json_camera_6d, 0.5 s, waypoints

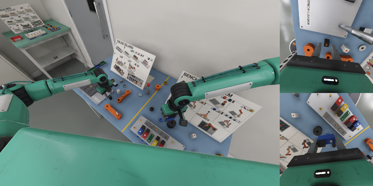R 162 133 561, 1 62 78, -97 20 -15, 56. L -244 13 799, 0 59 81, 59 -65 47, 34. Base. Camera 714, 0 -59 -81
{"right": {"position": [0.162, 0.133, 0.561], "rotation": [0.245, 0.758, -0.604, -0.969, 0.198, -0.146], "gripper": 0.056}, "left": {"position": [-0.244, 0.013, 0.799], "rotation": [-0.806, -0.477, 0.349, 0.592, -0.652, 0.475], "gripper": 0.034}, "base": [0.000, 0.000, 0.000]}

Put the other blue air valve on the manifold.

{"right": {"position": [0.078, 0.238, 0.583], "rotation": [0.748, 0.533, -0.395, -0.664, 0.601, -0.446], "gripper": 0.045}, "left": {"position": [-0.245, 0.013, 0.799], "rotation": [-0.806, -0.477, 0.349, 0.592, -0.652, 0.474], "gripper": 0.034}, "base": [0.000, 0.000, 0.000]}
